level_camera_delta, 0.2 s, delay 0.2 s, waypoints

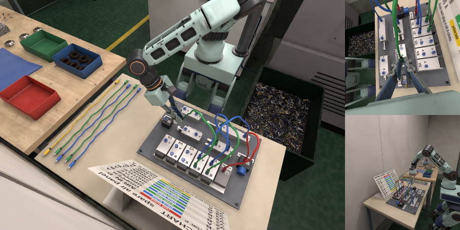R 50 652 448, 51 85 -15, -38 7 -92, 11. Base. Camera 1651, 3 82 57, 100 -4 0

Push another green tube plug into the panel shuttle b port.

R600500525487489477489 B500500500
